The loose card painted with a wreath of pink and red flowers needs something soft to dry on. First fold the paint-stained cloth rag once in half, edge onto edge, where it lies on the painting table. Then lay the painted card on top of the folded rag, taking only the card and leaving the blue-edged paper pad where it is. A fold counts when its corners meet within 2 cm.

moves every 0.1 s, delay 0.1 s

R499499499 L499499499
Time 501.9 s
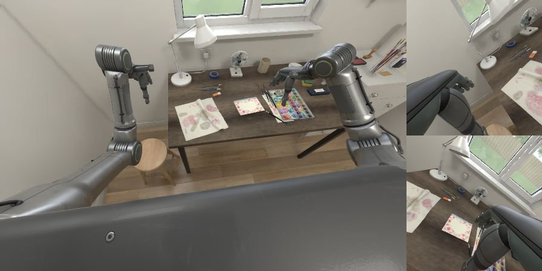C559 R587616376500600500487500599114t518487647i525624648m505625649r485625645l467623622e639606295 L430615380500600500513500401114t518513647i525376648m505376649r485375645l467377622e420627302

Lm500502500
Li498500500m500523498r500513501l500503501
Li495500500m500552482r500549492l502526508
Li494500499m502563454r502569465l507563495
Lm503544450r503557437l509571462
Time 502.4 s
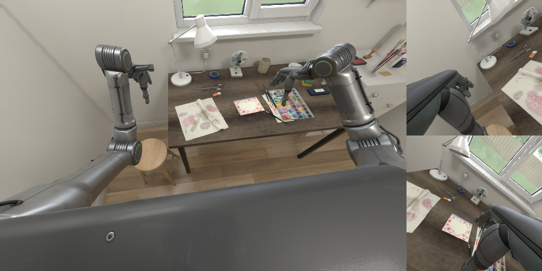C559 R587616376500600500487500599114t518487647i525624648m505625649r485625645l467623622e638606295 L430615380500600500513500401098t518513647i521376648m505417638r485411641l468395629e420626303

Li498499500m502518465r503526446l506545446
Ll501512458
Lm500502492l500499484
Lm500500495r500500498l500498494
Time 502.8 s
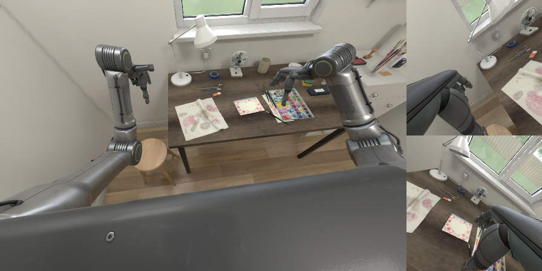C559 R587616376500600500487500599114t518487647i525624648m505625649r485625645l467623622e638606295 L430615380500600500513500401084t518513647i519375648m507448593r488453580l474455575e420626303

Rm500498500 Ll500499497
Ri497500500m500477498r500488501l500497501 Ll501500498
Ri495500500m500448482r500451492l502474508 Ll501500499
Ri494500499m502437454r502430465l507437495
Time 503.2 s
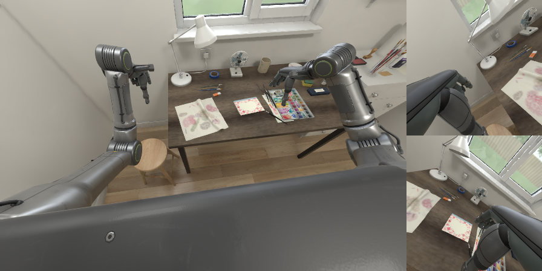C559 R587616376500600500487500599111t518487647i523624648m505609648r485616646l467620624e638606295 L430615380500600500513500401084t518513647i519376648m507448589r488453579l475454572e420626303

Rm503455450r503442437l509429462
Ri498502499m502482465r503474449l506455446
Rl501488458
Rm500499493l500501484
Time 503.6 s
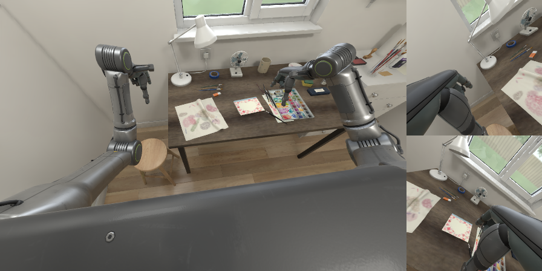C559 R587616376500600500487500599081t518487647i518620649m507552595r488547585l475544582e638606295 L430615380500600500513500401084t518513647i519376648m507448589r488453579l475454571e420626303

Ri499500500m500500495r500501495l500502494 Li499503501
R497499499t500503501i500496500l501501497 L500500499500500499500t500496501i499509502
R494501501500499501500t500507501i500493500 L502502499500500498500t500493501i500512501
R488504504500498502500t500510501i500491500 L504507499501500496500t500490501i500512501
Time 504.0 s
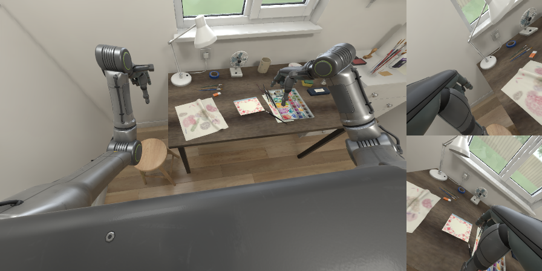C559 R587616376500600500487500599078t518489647i518617649m507552589r488548579l475546572e638606295 L430615380500600500513500401078t518510648i518382649m507448589r488453579l475454571e419626303

R481509509499497503500t500511500i500491500l500500499 L508512500501500494500t500490500i500510499
R472514514499496504500t500510500i500490500 L512519501501500492500t500490500i500510500
R463519519499495504500t500510500i500489500 L517525502501500491500t500490500i500510500
R454524523499495504500t500510500i500489500 L521530502501500490500t500490500i500510500
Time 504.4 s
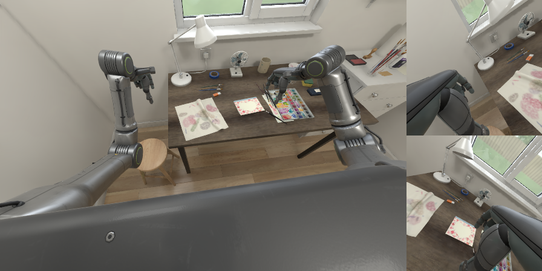C559 R581619380496600498483501599058t518503648i518605649m507552589r488548579l475546571e632611298 L434620381507600500513500401057t518497648i518397649m507448589r488453579l475454571e420629300

R448528525499495504500t500511500i500489500 L524534503502500490500t500489500i500511500
R444530526499495504500t500510500i500495500 L526537502502499490500t500489500i500505500
R443532526500495504500t500510500i500495500 L526538502502499490500t500490500i500505500
R443533526500495505500t500502500i500495500m500500499 L526539502502500490500t500497500i500506500m500500499r500500499l500500499
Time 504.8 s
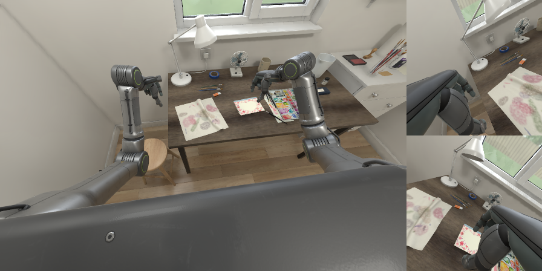C559 R565629388491600496478502597040t518516648i518594649m507552589r488548579l475546571e613623305 L442631382518598502513499401039t518484648i518408649m507448589r488453579l475454571e426634294

R444535525500495505500t501514498i502481497m500500497r500500497l500501498 L525540502502500490500t501486498i502520497m500500497r500499497l500500497
R444536525500495505500t500501500i500498500m500499500r500499500l501500500 L524541501502500490500t500499500i500501500m500501500r500499500l500500499
R445538524500495504500t499500500i499502500m500500501r500500501l500500501 L523541501502499490500t500497500i500499500m500500501r500500501
R448539521500495504500t499497500i498508501 L521541501502499490500t499504501i498490501l500500501
